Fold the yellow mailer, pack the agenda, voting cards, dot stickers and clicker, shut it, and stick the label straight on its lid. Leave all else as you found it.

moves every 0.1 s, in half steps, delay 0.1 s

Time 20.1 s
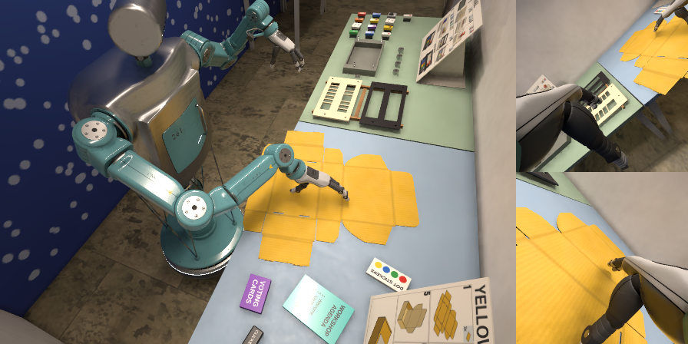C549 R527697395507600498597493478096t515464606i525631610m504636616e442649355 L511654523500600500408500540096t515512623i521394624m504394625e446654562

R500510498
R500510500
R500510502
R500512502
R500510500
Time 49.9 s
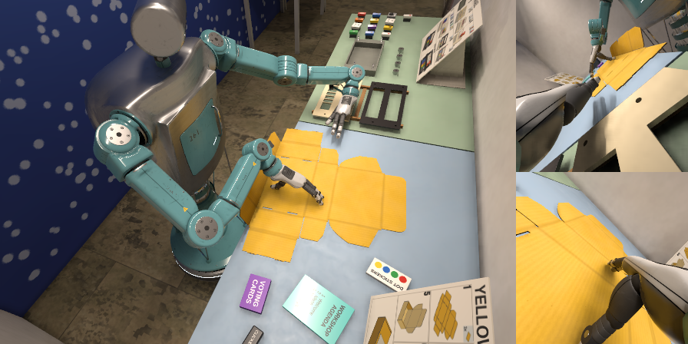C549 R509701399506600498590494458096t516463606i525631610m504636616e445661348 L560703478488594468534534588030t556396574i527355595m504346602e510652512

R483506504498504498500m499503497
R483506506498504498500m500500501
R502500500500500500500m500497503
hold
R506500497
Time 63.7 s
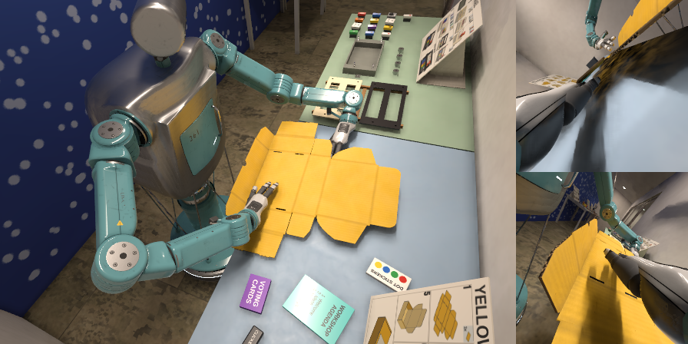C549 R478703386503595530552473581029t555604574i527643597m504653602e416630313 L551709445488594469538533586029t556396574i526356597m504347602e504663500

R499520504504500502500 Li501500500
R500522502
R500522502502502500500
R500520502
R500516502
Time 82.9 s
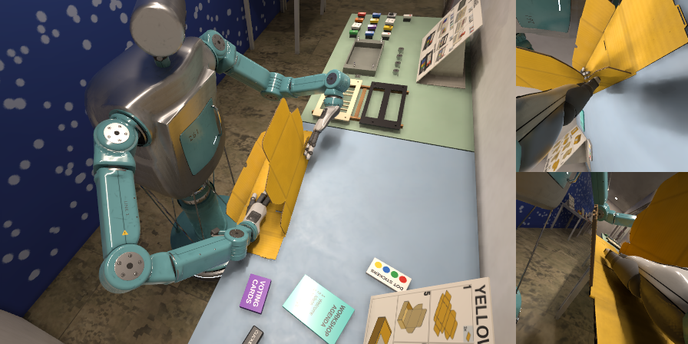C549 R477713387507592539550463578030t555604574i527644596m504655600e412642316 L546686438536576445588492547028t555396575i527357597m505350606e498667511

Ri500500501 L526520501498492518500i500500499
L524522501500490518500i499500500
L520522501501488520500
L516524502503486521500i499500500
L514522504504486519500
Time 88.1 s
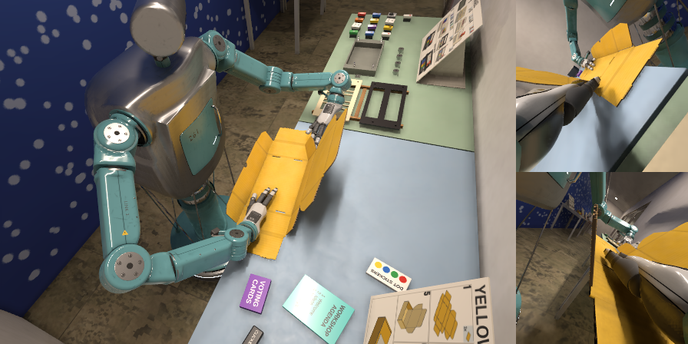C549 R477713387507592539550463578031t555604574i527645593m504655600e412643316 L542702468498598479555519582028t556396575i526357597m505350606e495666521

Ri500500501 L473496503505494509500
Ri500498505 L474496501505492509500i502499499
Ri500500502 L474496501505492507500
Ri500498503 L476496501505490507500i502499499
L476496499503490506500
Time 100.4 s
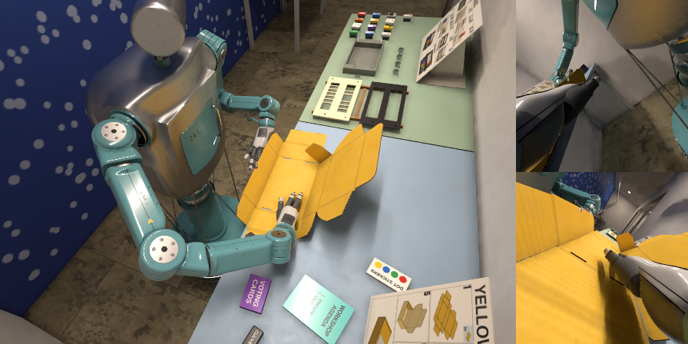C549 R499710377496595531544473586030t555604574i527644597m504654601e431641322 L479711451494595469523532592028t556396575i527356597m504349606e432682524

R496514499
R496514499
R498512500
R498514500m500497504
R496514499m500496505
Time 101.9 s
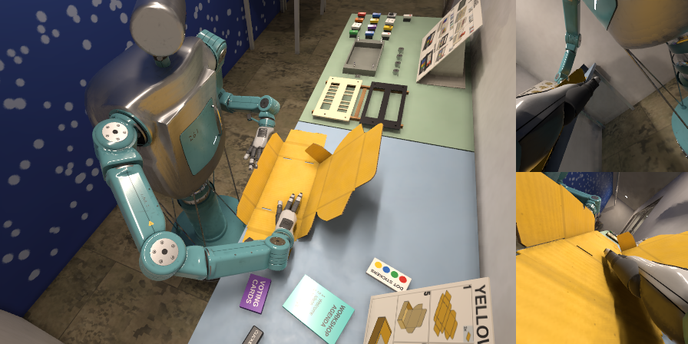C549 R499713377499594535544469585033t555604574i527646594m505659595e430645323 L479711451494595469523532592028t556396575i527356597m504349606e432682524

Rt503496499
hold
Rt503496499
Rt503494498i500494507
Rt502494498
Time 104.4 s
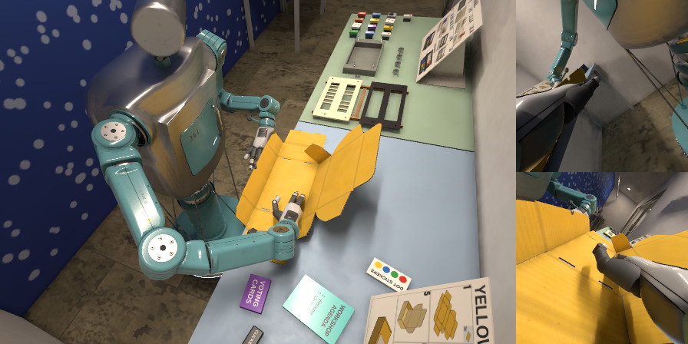C549 R502705377496595530546475585037t570589564i527639602m504642612e432639322 L479711451494595469523532592028t556396575i527356597m504349606e432682524

hold
Rt500500501
Rt500499502
Rt493509508i500505495m501510491
Rt488514509
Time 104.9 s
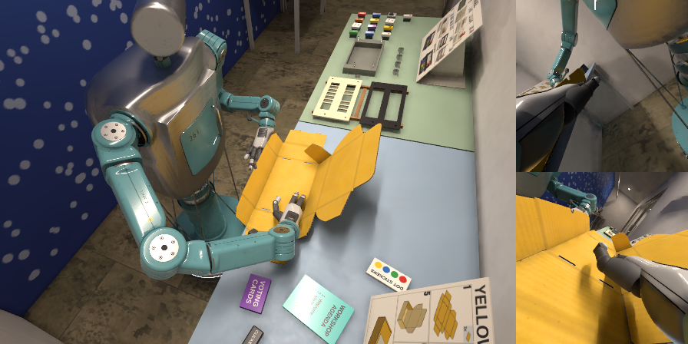C549 R502705377496595530546475585036t570591566i527640601m504644611e433639322 L479711451494595469523532592028t556396575i527356597m504349606e432682524

Rt487512508m500508492
Rt490507503i500501499m500504496
hold
Rt496502501
Rt498500502
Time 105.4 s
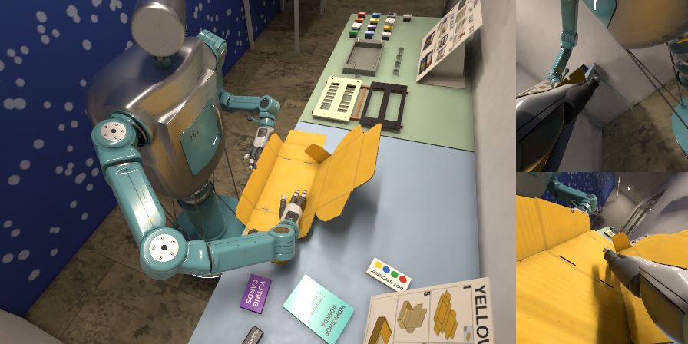C549 R502705377496595530546476585030t557604573i527644597m504654602e433639322 L479711451494595469523532592028t556396575i527356597m504349606e432682524

Rt499500501
hold
R500504498
R498508498
R496512499
R496514499
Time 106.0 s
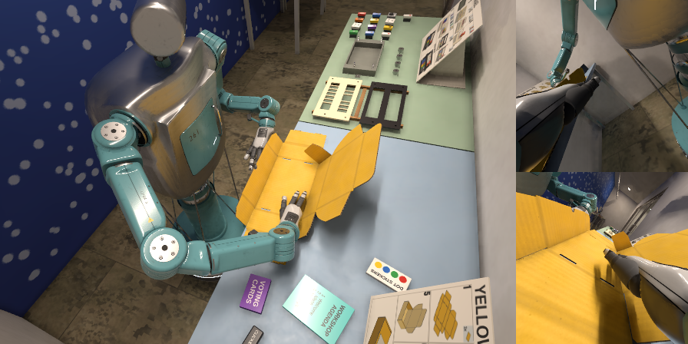C549 R502707376496595530546475586030t556604574i527644597m504654602e432640323 L479711451494595469523532592028t556396575i527356597m504349606e432682524

R496514498
R496514498
R496514498
R496514498
R496514498
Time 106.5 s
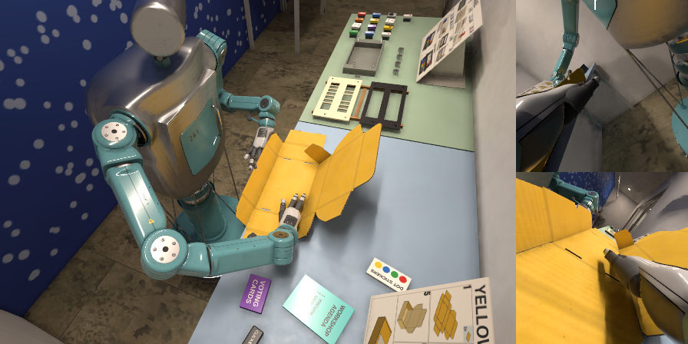C549 R501710376496595530546475585031t556604574i527644597m505656599e432642323 L479711451494595469523532592028t556396575i527356597m504349606e432682524

R496514498
R496514499i500501499
R496514499i500501499m500495506
R496516498498500502500i500500499
R496516498i500499501
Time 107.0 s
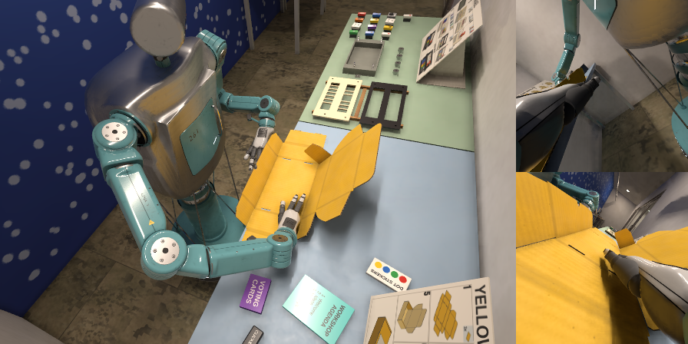C549 R500711376497595531546473585034t556604574i527646594m505659595e431643323 L479711451494595469523532592028t556396575i527356597m504349606e432682524

R494516499i500498502
R494518497i500498502m499490512
R494518497i500497503m499489513
Ri500497503m499488514
Ri500497503m499487515
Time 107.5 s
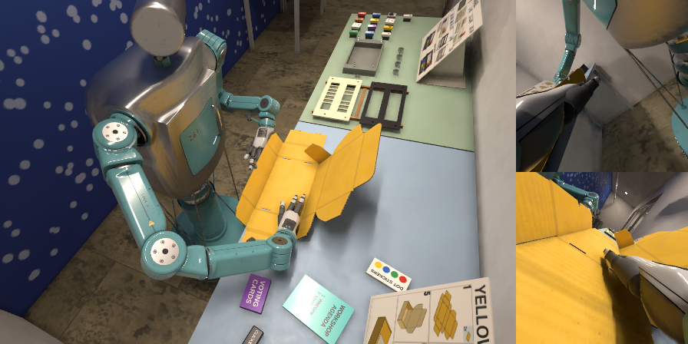C549 R500712376498594533546471584033t556604574i527645595m505659595e430645324 L479711451494595469523532592028t556396575i527356597m504349606e432682524

Ri500498501m499486515
Ri500496503m499485516
R493520495i500498501m499487514 L501498496
R493522495i500497501m499484517 L500494488498500502500
Ri500499498 L499490480498498502500
R493522495i500499499m499482518 L498486471498498502500
Ri500498500m498481519 L502482470498498502500
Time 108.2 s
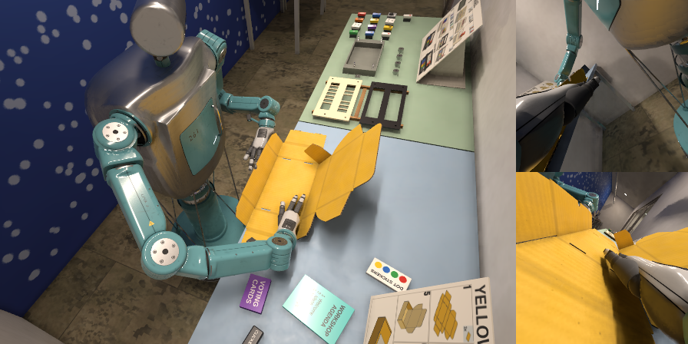C549 R501712376499594534545470584033t556604574i527645594m505658596e430645324 L479710449493595468522533592028t556396575i527356597m504349606e432683523

R493522495m498480520 L505476472500498502500
Ri500498502m498479521 L511474473502496500500
R491522495i500498503m499478522 L515474474504496499500
R491524495m499477523 L515474474
Ri500498504m499476523 L515474474504498501500e539508491
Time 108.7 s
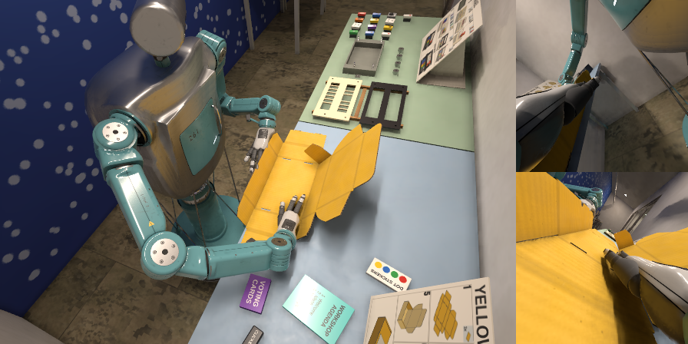C549 R500712376499594534545470584033t556604574i527645593m504658595e430646324 L481704441494595469519531593028t556396575i527356597m504349606e438686517

Rm499475524 L514478471506496499500e543506493
Ri500497505m499474525 L516480470506494499500m500497496
Rm499473525 L520482472506494499500
Rm499474524 L527486477508494499500m498496495
Rm499473524 L533492482508494499500m497495494
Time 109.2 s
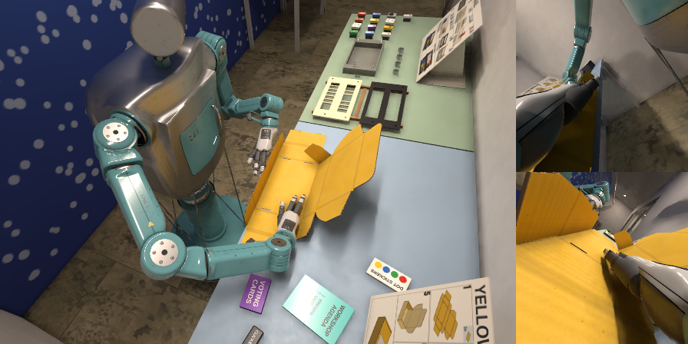C549 R500712376500594535545469584033t556604574i527645595m504658596e430646324 L485698434496597474517526595028t556396575i527356597m507351607e448688512

Ri500497504m499473525 L538498483508494499500m495495493
Rm499472525 L538506485508496499500m495495492
Ri500497504m499471525 L538514487508496499500m494495492
Ri500496504m500470526 L535524490510494501500m493495492
Ri500496504m500469526 L529530492510494501500m493496493
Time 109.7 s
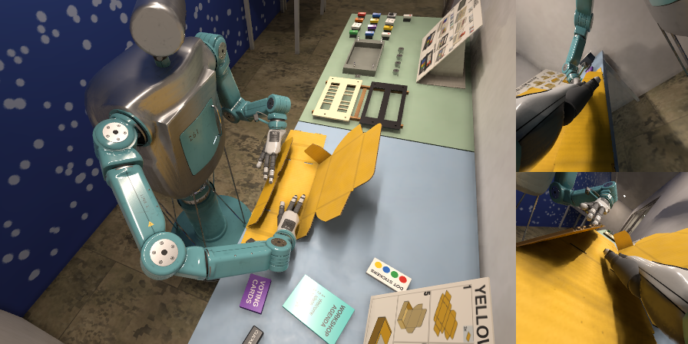C549 R500712376500594535545469584032t556604574i527644596m504657598e430646324 L493699431498598481515519597030t556396575i527356597m510347602e457688507

Rm500468526 L525534493510492499500m490498496e516498502
Ri500497504m501468526 L521534497m487499497e515496512
R490528497m502467526 L516530498510492501500m485499497
Lm483501499
Ri501498502m503467525 Li499501501m481502502
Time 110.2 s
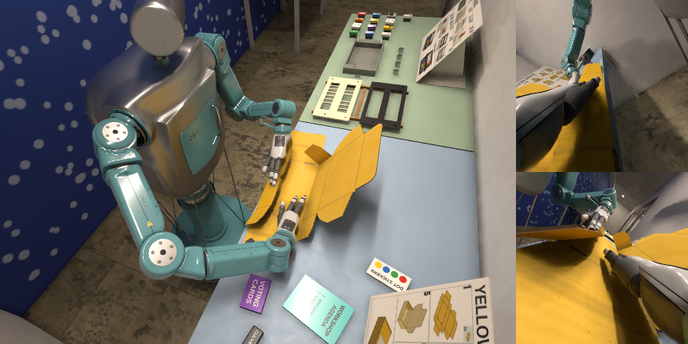C549 R501712376501594535546468583030t556604574i526643598m502655600e429646324 L496703430499598481516519597034t556396575i528356596m517339590e459687509

Rm503466525 Lm480504503
R490528497 Li498503504m478506506
Ri501499501m503467525 L508510497i498504504m478508509
Rm504467524 L506502497i498504505m477508511
R490528497i501500500 L502494496508488503500i498504505m478509512
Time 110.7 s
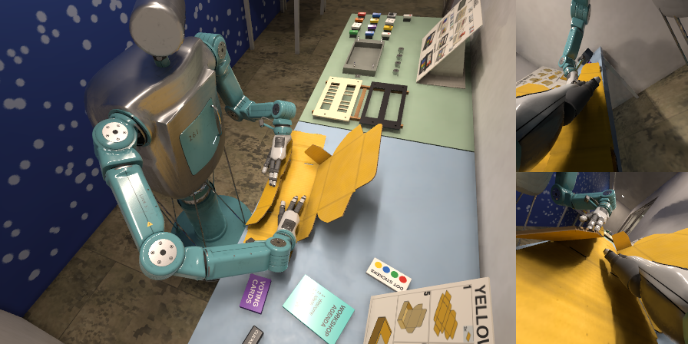C549 R501711376501593535546468583029t556604574i527642599m503654601e429646324 L496704430499598481516519597035t556396575i527355595m513338586e459687509

L501488496505488505500m476510512
R488528497i500501499m503468524 L494484499503488504500i500501500m478509511
Rm503468524 L488484502501490504500i501499498m479510510
R488528497 L483488508498494504500i501498497m484511511
R488526497i499501499 L477492509498496504500m486510510
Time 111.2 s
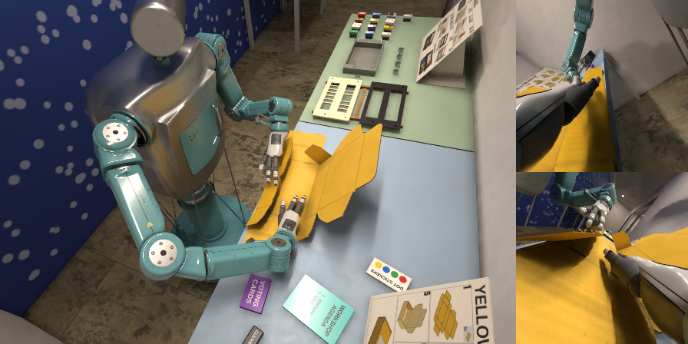C549 R501711376501594535546468583030t556604574i527642598m504654601e429646324 L493699429499598480514520597030t556396575i526359599m497345597e458687509

Rm503468524 L472498511496498503500m490507506
L468504510496500503500m496506506
L470510514496502503500m501505506
L473516519494502503500m504503505
L479518522494502503500m506502504
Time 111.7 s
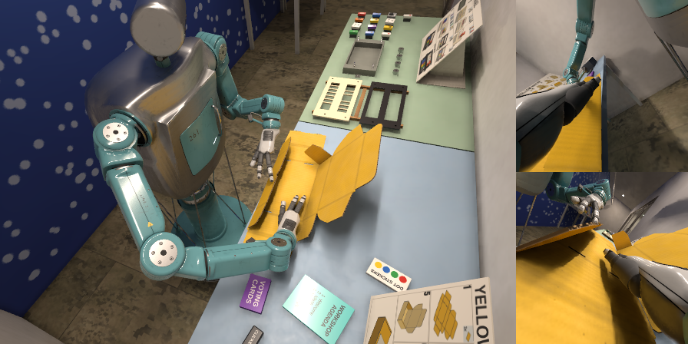C549 R501711376501594535546469583030t556604574i527643597m504654601e430645324 L485698432497596473515527595027t556396575i526357597m486352605e448686516

L485520524496504501500m506501502
Rm503469524 L489522527496504501500m505500502
L489522527496502501500m505498500
L485522526496502501500m505498499
R488526498 L485524524498504502500m509497497
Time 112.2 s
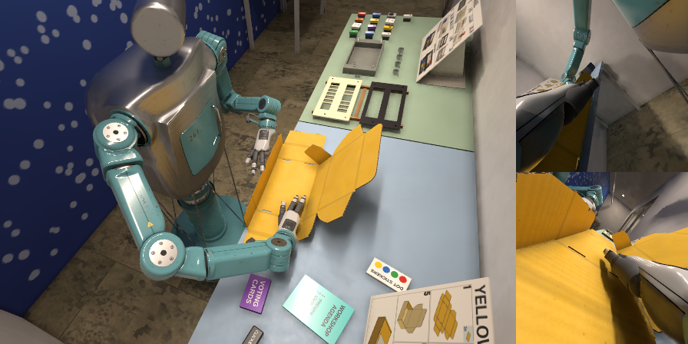C549 R501711376500594535546469583030t556604574i527643597m505654601e429645324 L480703439495595468517532593027t556396575i526357597m495352607e441683525

Rm503468524 L488522519498502502500m508497497e476490515
L492518513498502500500m506496495
L495512507
hold
Lm500499499
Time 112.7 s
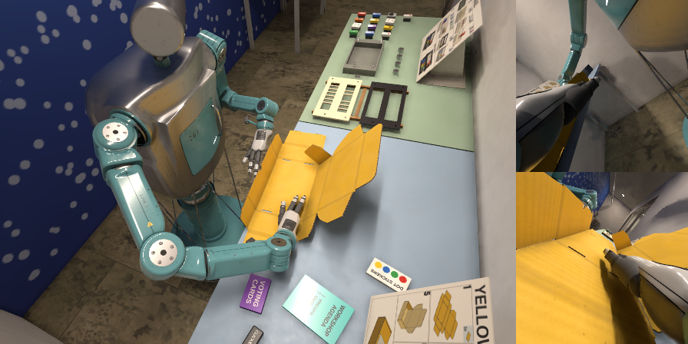C549 R501711376500594535546469583030t556604574i527643597m505654601e430645324 L478708443494594467519534592029t556396575i526357597m504347603e438682528

Rm502468524
hold
hold
hold
L502500498
Rm502467524
L500500498
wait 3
R490526497 L504502497 B499500500
R495526495 L509502495 B497500500
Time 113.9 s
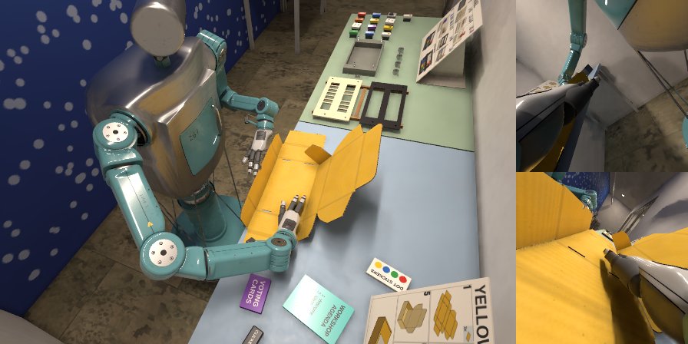C549 R501711376501594535546469583030t556604574i527643597m505653602e430645324 L478708443494594467519534592030t556396575i526357597m505346602e438682527

R499526494m502468524 L511500495 B495500500
R503528490 L513500494 B492500500
R507528489m502469523 L517500492 B490500500
R509526489 L521500491 B489500500
R512526487 L526500489 B488500500
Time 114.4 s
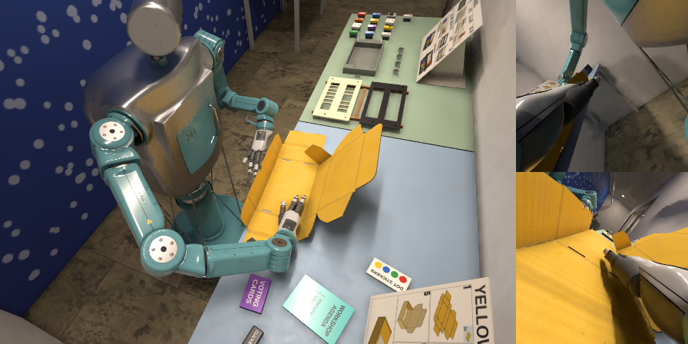C549 R501711376500594535546469583030t556604574i527643597m504654602e429646328 L478708442494594467519534592030t556396575i526357597m505346602e438683527

R516526486 L528500487 B486500500
R516526486 L528500487 B485500500
R518526486 L530502488 B485500500
R518526484 L530502488e523508479 B485500499
R518526484 L530500488 B485500499
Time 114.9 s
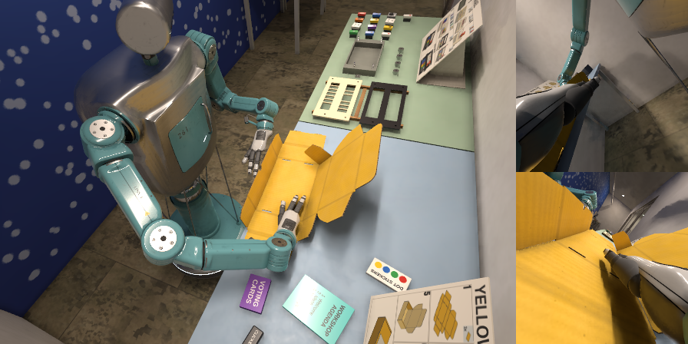C549 R501711376500594535546469583030t556604574i527643597m504654602e428647334 L478708442494594467519534592030t556396575i526357597m505346602e438684527

R518526486 L530500488 B485500500
R518526486 L528500487 B485500500
R516526486 L526500487 B486500500
R512526487 L522500489 B488500500
R509528489 L519500490 B490500500
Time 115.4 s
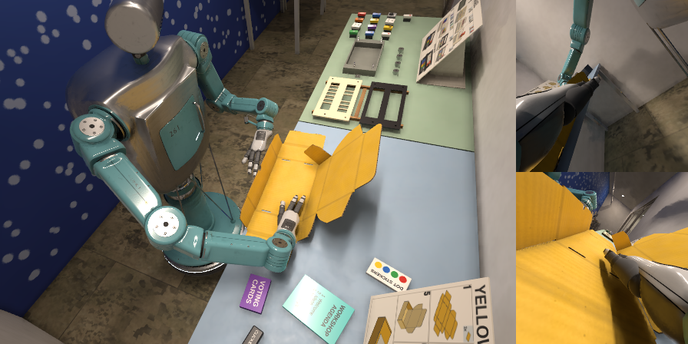C549 R501711376500594535546469583030t556604574i526643597m504653602e428647345 L478708442494594467519534592030t556396575i526357597m505346602e437686525

R505528491 L517502492 B492500500
R501526492 L515502496 B494500500
R499526494 L510500497 B496500500
Rm504469523 L506500497 B498500500
hold
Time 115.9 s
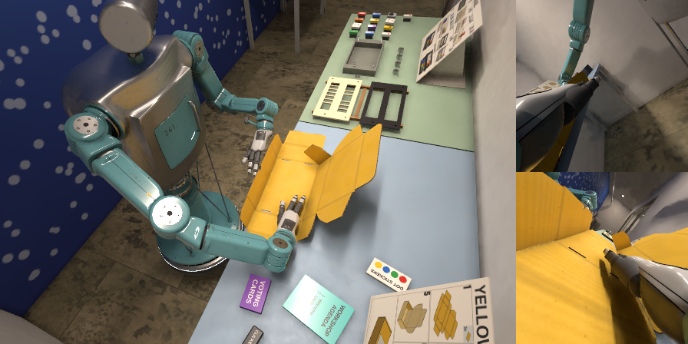C549 R501711376500594535546468583030t556604574i526643597m504653602e429647350 L478707443494594467519534592030t556396575i526357597m505346602e437686525

hold
hold
R490524497
R490508497 L501500506
R488488497m503470523 L502498512502500500500
R486464498487500508500 L503496521
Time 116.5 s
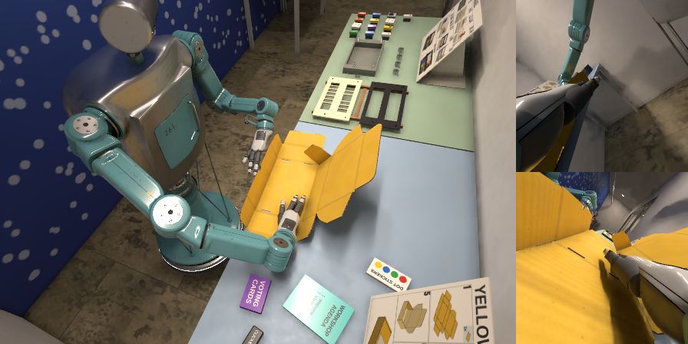C549 R501710376500594535546469583029t556604574i526643597m505651604e429646350 L478708443494594467519534592030t556396575i526357597m505346602e437686525

R482446502487506508500m501475517 L505494527504498501500
R475438507485516506500e447448429 L502494529504498499500
R466436514486524502500m499493503 L500494528504498499500
R462438517488530502500m498519487 L500494530504498501500
R461442521490532501500m498524484 L502492531504498501500
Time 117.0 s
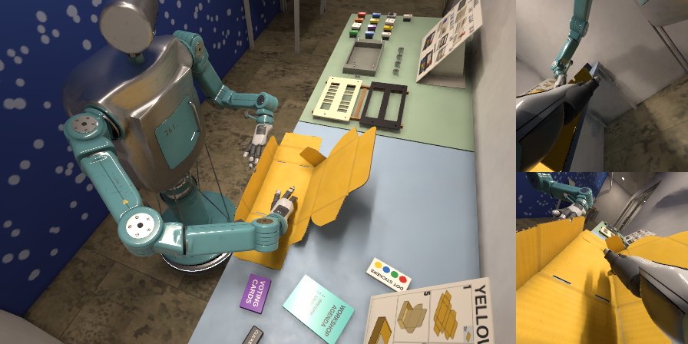C549 R494695377500597524558480579015t556604574i526643597m507623625e414633331 L479706450495595470518531594030t556396575i526357597m505346602e436684531

R468454528494532501500m498522484e462438467 L502494529504498501500
R474466533498532502500 L502494529504498501500
R479474538501534504500m499509491 L504496529504498501500
R481478542501534504500m500506494 L506496529506496501500
R479478542501532504500 L506494529506494501500
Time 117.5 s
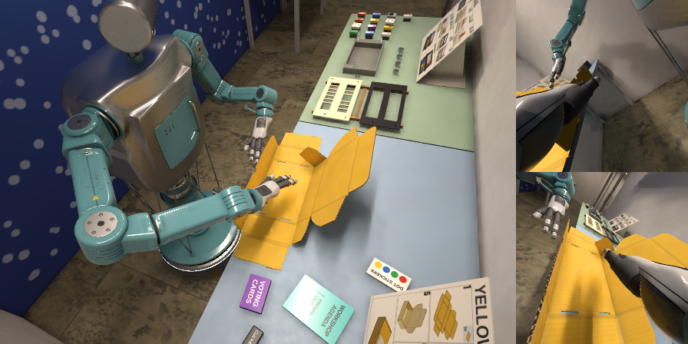C549 R487685385505598519580484558029t556604574i526643597m504651604e408618325 L480704458495596473516527595030t556396575i526357597m505346602e435681537

R478478544502532502500e496498498 L506494531508494501500
R481480542502534502500 L506494529508494501500
R483478540502536502500 L507494527508494503500e501496510
R485476540502536502500 L509492527508494503500
R485476540502534502500 L507492527508494501500
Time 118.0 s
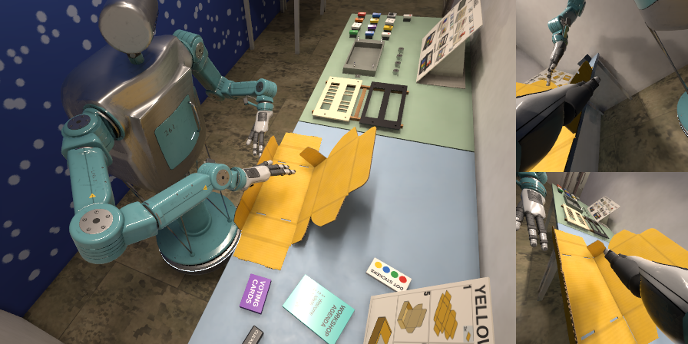C549 R482679396508598518594486532030t556604574i526643597m505653602e409621326 L481702466495598479510521597030t556396575i526357597m505346602e435680541

R487480539504534501500 L507494527508494501500
R488486535506532501500 L506494529508494503500
R488492529510532499500 L508494529508494503500
R489494523512532498500 L507494527508494501500
R489496523512530498500 L507492527508494501500
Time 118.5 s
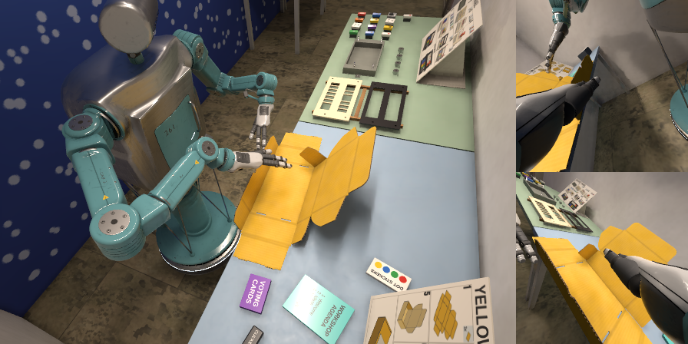C549 R479674404513597520599486504030t556604574i526643597m505653602e414626329 L483701473494599485505515599030t556396575i526357597m505346602e436677544

R489496523512530498500e524522519 L506492529506494503500
R489496523512530498500 L508494529508492503500
R489496523512530498500 L507494525508494501500
R491498521510524499500 L506494519506494501500
R494498515508518499500 L506496515504496501500
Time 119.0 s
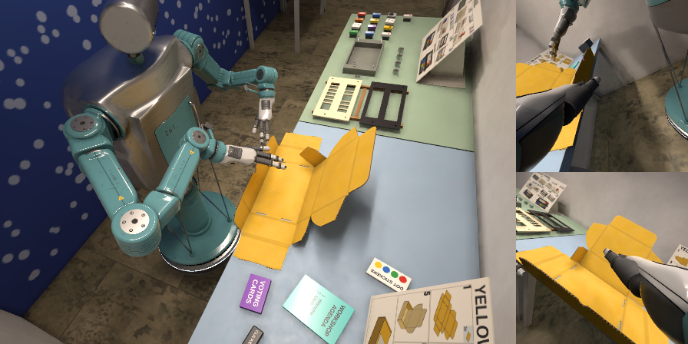C549 R476673411523594527595485472030t556604574i526643597m505653602e421634335 L485698481494599492498508600030t556396575i526357597m505346602e436675549

R499498508 L503498508
hold
R500502500500500500500 L500500500
hold
hold
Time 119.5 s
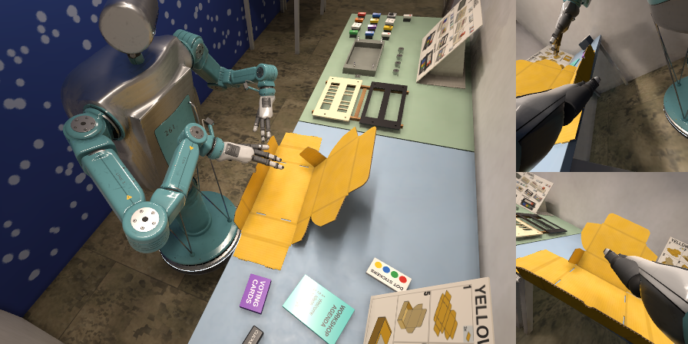C549 R476672413525593528593485466030t556604574i526643597m505653602e422635337 L486698483494600493497507600030t556396575i526357597m505346602e436674549

Rt510493504i499495505m500498502
Rt523469520i497485515m500487511
Rt515439537i496476520m500470519
Rt482415545i496469521m500466517
Rt441413532m500469511
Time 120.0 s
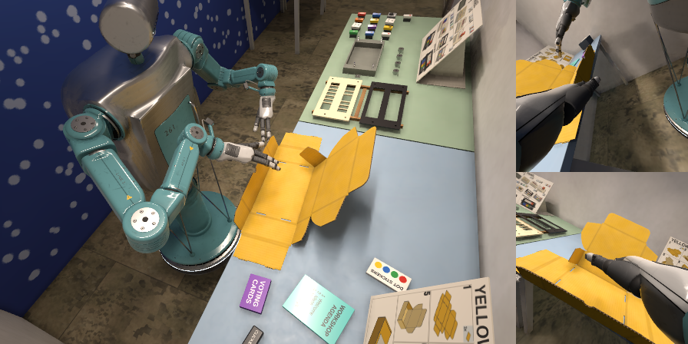C549 R476673413525593528593485466050t576564601i523625614m505632618e422635337 L486698483494600493497507600030t556396575i526357597m505346602e437674549

Rt444440513m499481505
Rt467471501i499494503m499489503
Rt492487497
Rt495502499i500496501m500496500
R495508495t495506500i500492501m500495500
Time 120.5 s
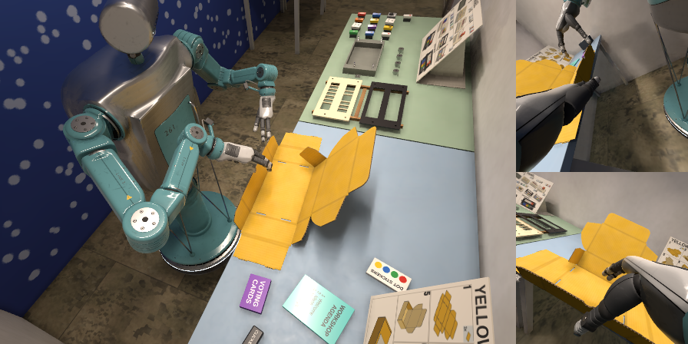C549 R476673413525593528593485466096t519490624i521605624m504606626e422635337 L486698483494600493497507600030t556396575i526357597m505346602e437674549

R489516493498502498500i500491501
R487530488499502496500t499505500m500495500
R489540489499500496500t500505500i500495500m500495500e477518493
R497548490499500496500t500505500i500495500m500495500
R505548493497500496500t500506500i500495500m500495500
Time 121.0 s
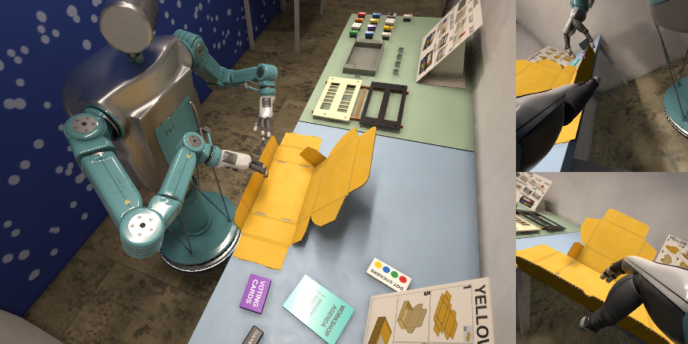C549 R474679410528592527592482466082t515500624i521594625m504599625e418639335 L486698483494600493497507600030t556396575i526357597m505346602e437674549

R506540497499500496500t500506500i500495500m500495500
R506530499t500506500i500495500m500495500
R504516499500500498500t500505500i500495500m500495500
Rt500505500i500495500m500495500
Rt500505500i500495500m500495500
